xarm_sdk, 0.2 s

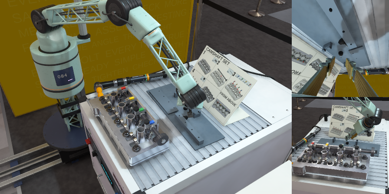R 758 513 88, -57 42 -70, -64 -77 6, 48. Camera 1572 -217 995, -67 39 -63, 50 87 0
arm.set_servo_cartesian([757.6, 513.3, 88.3, 175.1, 45.1, -43.3])
arm.set_gripper_position(232)

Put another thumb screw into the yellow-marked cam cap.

arm.set_servo_cartesian([757.5, 513.3, 82.3, 179.3, 49.6, -34.8])
